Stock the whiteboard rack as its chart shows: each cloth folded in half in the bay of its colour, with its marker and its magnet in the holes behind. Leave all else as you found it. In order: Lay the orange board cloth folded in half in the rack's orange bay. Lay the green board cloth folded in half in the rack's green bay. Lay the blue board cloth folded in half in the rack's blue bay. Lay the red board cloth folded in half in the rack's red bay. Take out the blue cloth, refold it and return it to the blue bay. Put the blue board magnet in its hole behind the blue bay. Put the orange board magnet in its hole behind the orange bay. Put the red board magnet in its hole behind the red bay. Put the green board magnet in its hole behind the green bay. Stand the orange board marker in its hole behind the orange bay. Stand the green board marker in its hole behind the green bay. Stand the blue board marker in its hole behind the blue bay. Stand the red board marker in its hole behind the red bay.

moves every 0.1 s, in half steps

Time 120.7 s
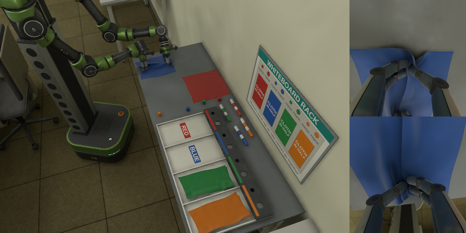C552 R431808601501600499525498403001t500490643i512506645m488510645e361749541 L471808611501600503524502403000t500509643i512494645m488492645e380752628

Rt500522487i500482491m500482492 Lt500478487i500517491m500518491
Rt500519489
Rt500517490 Lt500481489i500516492
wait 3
R496496498 L499492498
R496488498501500502500 L498484501
R498476497 L497472500i500516492
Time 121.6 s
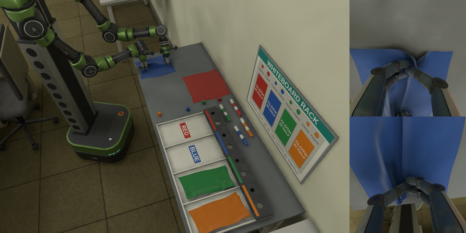C552 R431808600501600498525498403000t500495641i512505644m488506643e360749541 L471808611501600503524502403000t500506642i512495644m488495644e380752628

R499466498 L497466500
R499460498i500483492 L499460498497500500500
R499460498503500500500 L499458498
R499460498 L499458498
R499462498t500517490 L497460500
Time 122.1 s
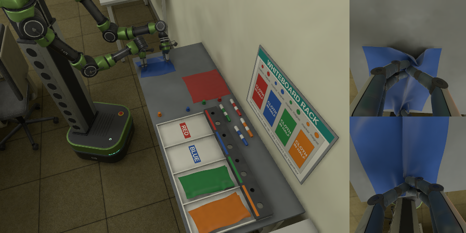C552 R431800600500600500525500403000t500495641i512504645m488505643e361749540 L471800611501600501524501403000t500506642i512495644m488495644e380752628

R499466498i500484491 L497466500
R499472498 L497474500
L499482498
hold
R497496500 L499496498
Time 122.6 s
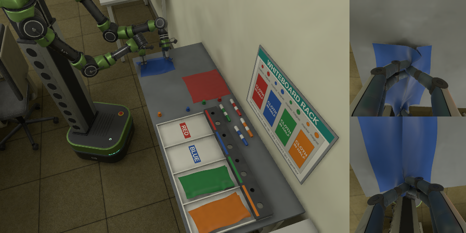C552 R431796600500600500525500403000t500495641i512503645m488505643e361749541 L471795611501600501524501403000t500506642i512496644m488495644e381752628

hold
hold
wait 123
R499490498 L497488500
R499480498 L498478501
R497466500 L498468501
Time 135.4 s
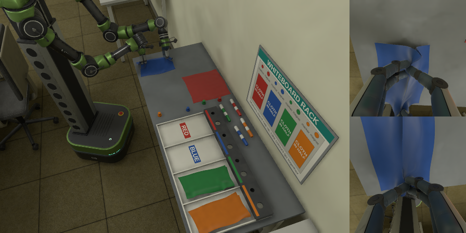C552 R431794600500600500525500403000t500495641i512503645m488505643e361749541 L471793611501600501524501403000t500506642i512496644m488495644e381752628

R497460500 L498460501499498498500
R497456500 L498456501
R498454501 L498454501
R498460501500498500500 L497460500
R498466501 L497468500
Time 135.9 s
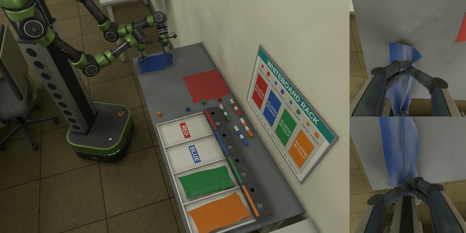C552 R431785601500600500526500403000t500495641i512503645m488505643e362748542 L471785612502600501525500403000t500506642i512496644m488495644e382751628

R497480500 L496480498
hold
hold
hold
hold
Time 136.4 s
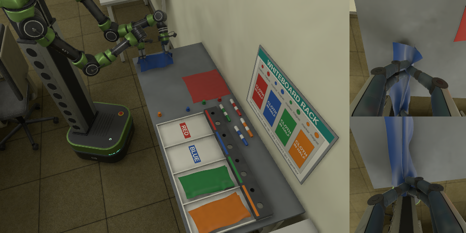C552 R431784601500600500526500403000t500495641i512503645m488505643e363748542 L471783611501600501525500403000t500506642i512496644m488495644e383751628

hold
hold
hold
hold
hold
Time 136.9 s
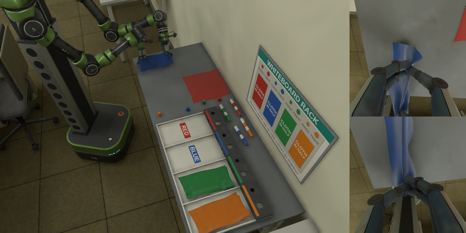C552 R431784601500600500526500403000t500495641i512503645m488505643e363748542 L471783611501600501525500403000t500506642i512496644m488495644e383751628

hold
hold
hold
hold
hold
hold
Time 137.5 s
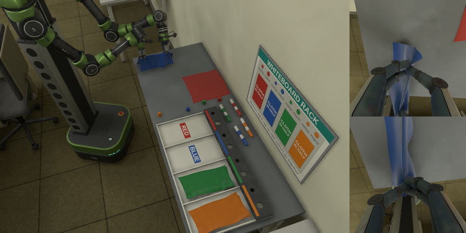C552 R431784601500600500526500403000t500495641i512503645m488505643e363748542 L471783611501600501525500403000t500506642i512496644m488495644e383751628

hold
R498490497 L499488498
R496480495 L498480497
R497466492 L498466494
R497458490501500502500 L499460491501500502500
R499454488 L500454490
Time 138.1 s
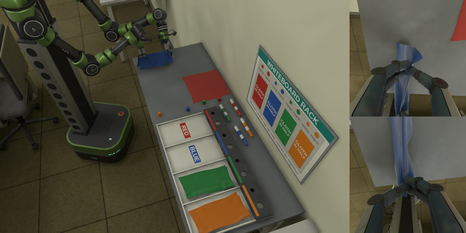C552 R431779600500600500526500403000t500495641i512503645m488505643e363748542 L471779611501600501525500403000t500506642i512496644m488495644e384751628

R499452488 L500450490
R499452488 L500450490
R497452490 L500452490
R497460490 L500460493
R497468492 L500470493
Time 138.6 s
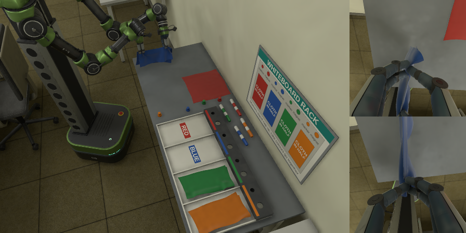C552 R431770598500600501526501403000t500495641i512503645m488505643e366746542 L472770609501600501525501403000t500506642i512496644m488495644e388749627

L498482494
R498490497
hold
hold
hold
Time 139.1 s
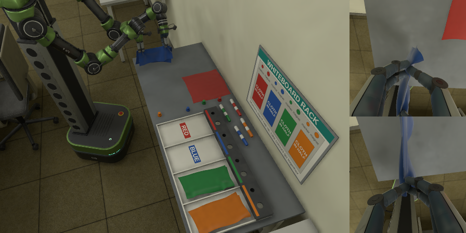C552 R431768597500600501526501403000t500495641i512503645m488505643e366746542 L472768609501600501525501403000t500506642i512496644m488495644e389748627

hold
hold
hold
hold
hold
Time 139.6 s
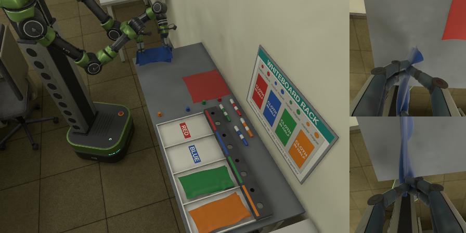C552 R431768597500600501526501403000t500495641i512503645m488505643e366746542 L472768609501600501525501403000t500506642i512496644m488495644e389748627

hold
R496498498
hold
hold
hold
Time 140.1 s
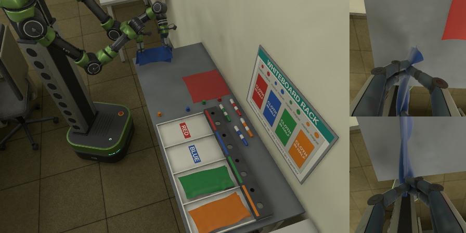C552 R431768597500600501526501403000t500495641i512503645m488505643e366746542 L472768609501600501525501403000t500506642i512496644m488495644e389748627

hold
hold
hold
B502496500
B505491500
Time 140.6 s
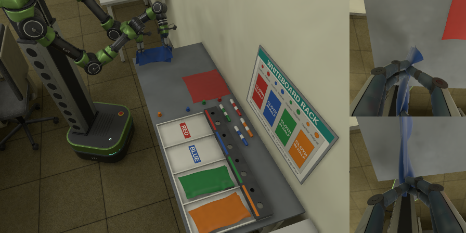C552 R431768597500600500526500403000t500495641i512503645m488505643e366746542 L472768608501600501525501403000t500506642i512496644m488495644e389748626

L499498496500500500500 B509484501
B512478501
L499498496 B515472502
B518467502
B522462502
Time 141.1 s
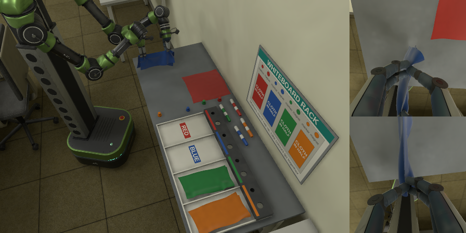C552 R436768583500600500527501404000t500495641i512503645m488505643e371746528 L476768595501600501526501403000t500506642i512496644m488495644e393748613

B524457502
B526453502
B528449502
B531445502
B532442503
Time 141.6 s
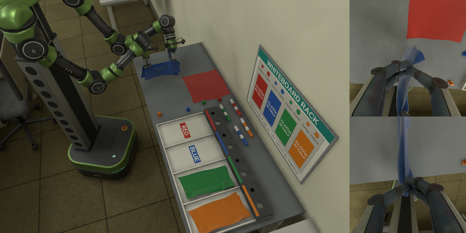C552 R445768556500600500527500404000t500495641i512503645m488505643e381746500 L485768568501600501526500404000t500506642i512496644m488495644e402748585

B533441503
L499498498 B534439503
B535437503
B535437503
B535437503
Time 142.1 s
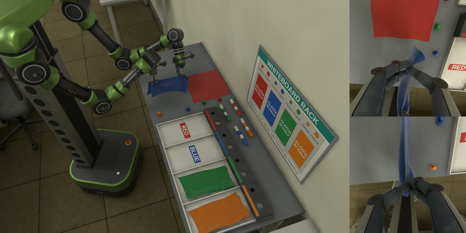C552 R457768520500600501528501404000t500495641i512503645m488505643e394746464 L498768533501600501527501404000t500506642i512496644m488495644e414748549

B534438503
B534439503
B533441503
B531444503
B529448503
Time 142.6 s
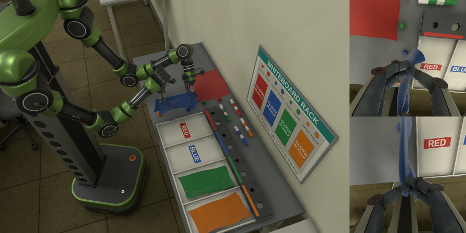C552 R470768486500600501530501404000t500495641i512503645m488505643e407746429 L510768499501600501529501404000t500506642i512496644m488495644e426748515

B527451502
B525455502
B523459502
B520464502
B517470501
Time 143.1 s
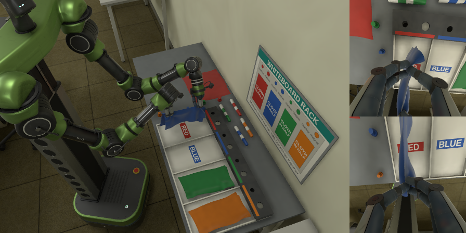C552 R478768463500600501530501405000t500495641i512503645m488505643e416746404 L518767476501600501529501404000t500506642i512496644m488495644e435748490

B513476501
B510482501
B507487501
B504494500
hold
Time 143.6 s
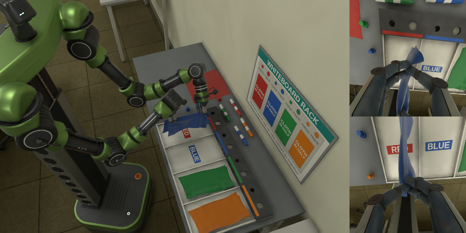C552 R482768452500600501531501405000t500495641i512503645m488505643e420746395 L522767465501600501530501404000t500506642i512496644m488495644e439748480

hold
hold
hold
hold
hold
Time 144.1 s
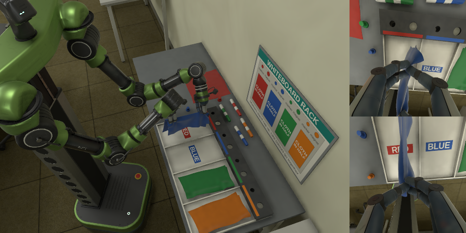C552 R482768453500600500531501405000t500495641i512503645m488505643e420746395 L522768466501600501530501404000t500506642i512496644m488495644e439748480

hold
L497498500
hold
hold
hold
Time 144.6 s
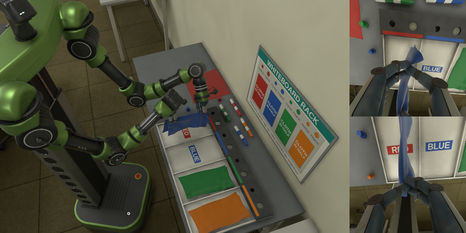C552 R482768453500600500531501405000t500495641i512503645m488505643e420746395 L522768466501600501530501404000t500506642i512496644m488495644e439748480

hold
hold
hold
hold
hold
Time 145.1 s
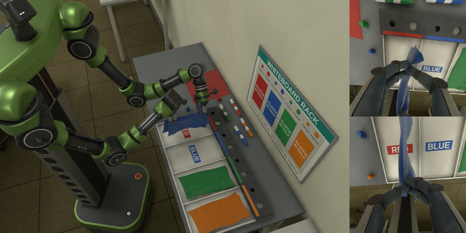C552 R482768453500600500531501405000t500495641i512503645m488505643e420746395 L522768466501600501530501404000t500506642i512496644m488495644e439748480

hold
hold
hold
hold
hold
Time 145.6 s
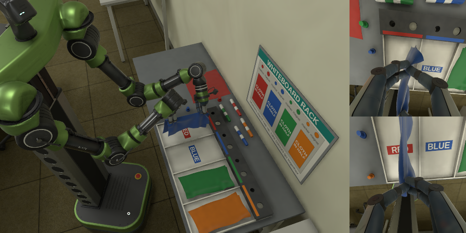C552 R482768453500600501531501405000t500495641i512503645m488505643e420746395 L522768466501600501530501404000t500506642i512496644m488495644e439748480

hold
hold
hold
hold
hold
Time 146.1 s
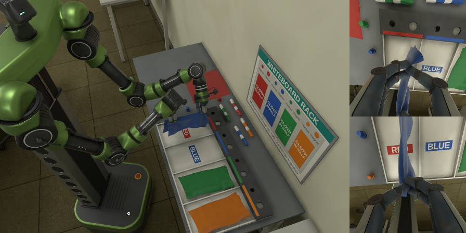C552 R482768453500600501531501405000t500495641i512503645m488505643e420746395 L522768466501600501530501404000t500506642i512496644m488495644e439748480

hold
hold
hold
hold
hold
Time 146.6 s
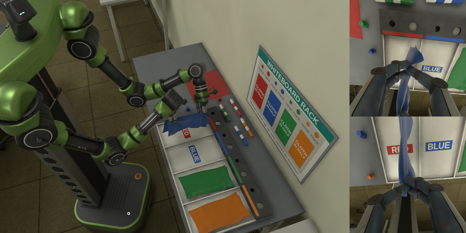C552 R482768453500600500531501405000t500495641i512503645m488505643e420746395 L522768466501600501530501404000t500506642i512496644m488495644e439748480

hold
hold
hold
hold
hold
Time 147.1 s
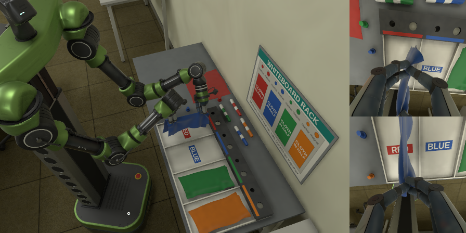C552 R482768453500600500531501405000t500495641i512503645m488505643e420746395 L522768466501600501530501404000t500506642i512496644m488495644e439748480

hold
hold
hold
hold
hold
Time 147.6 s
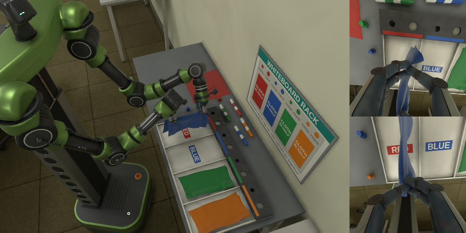C552 R482768453500600500531501405000t500495641i512503645m488505643e420746395 L522768466501600501530501404000t500506642i512496644m488495644e439748480

hold
hold
hold
hold
hold
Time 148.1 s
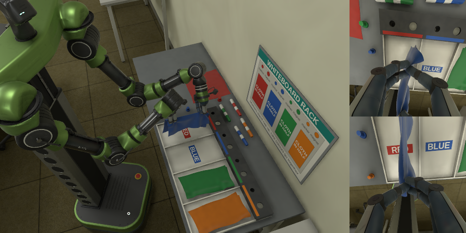C552 R482768453500600501531501405000t500495641i512503645m488505643e420746395 L522768466501600501530501404000t500506642i512496644m488495644e439748480

hold
hold
hold
hold
hold
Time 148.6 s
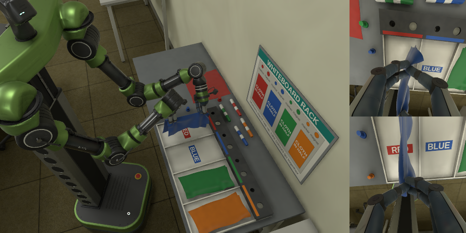C552 R482768453500600500531501405000t500495641i512503645m488505643e420746395 L522768466501600501530501404000t500506642i512496644m488495644e439748480

hold
hold
hold
hold
hold
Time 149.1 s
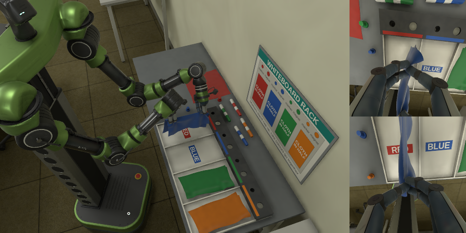C552 R482768453500600500531501405000t500495641i512503645m488505643e420746395 L522768466501600501530501404000t500506642i512496644m488495644e439748480

hold
hold
hold
B501498500
B504491501
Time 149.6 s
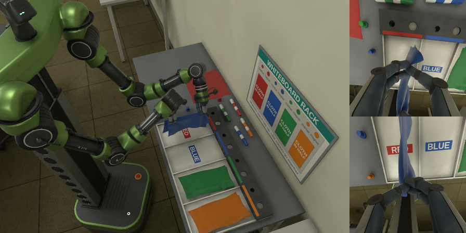C552 R482768452500600500531500405000t500495641i512503645m488505643e420746394 L522768466501600501530500404000t500506642i512496644m488495644e439748480

B510479503
B516466506
B521456507
B524449507
B526445508
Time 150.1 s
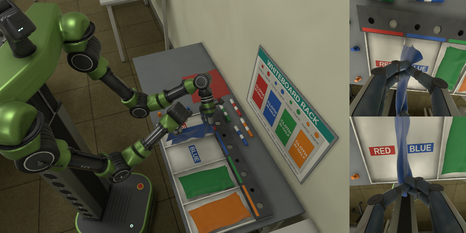C552 R489768431500600501533501405000t500495641i512503645m488505643e427746375 L529768445501600501532501405000t500506642i512496644m488495644e444748461

B526445509
B525448508
B522454507
B518462506
B512473504
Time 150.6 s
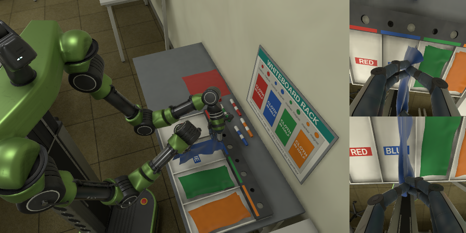C552 R497768409500600501535501406000t500495641i512503645m488505643e437746349 L536768424500600501534501406000t500506642i512496644m488495644e452748435

B507485502
hold
hold
hold
hold
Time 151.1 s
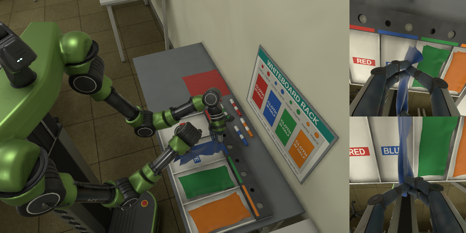C552 R498767407500600500536500407000t500495641i512503645m488505643e439746345 L537768422501600501535500406000t500506642i512496644m488495644e453748432

hold
hold
hold
hold
hold
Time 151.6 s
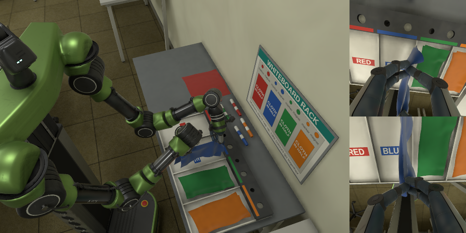C552 R498768406500600500536501407000t500495641i512503645m488505643e439746345 L537768422501600501534501406000t500506642i512496644m488495644e453748432

hold
hold
hold
hold
hold
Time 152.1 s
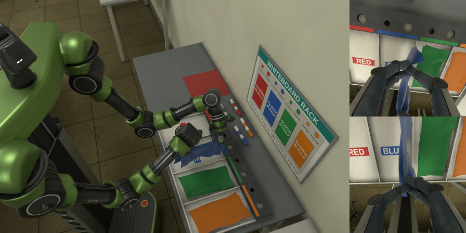C552 R498768406500600500536501407000t500495641i512503645m488505643e439746345 L537768422501600501535501406000t500506642i512496644m488495644e453748432

hold
hold
hold
hold
R500500493500498500500 L498500497500498500500
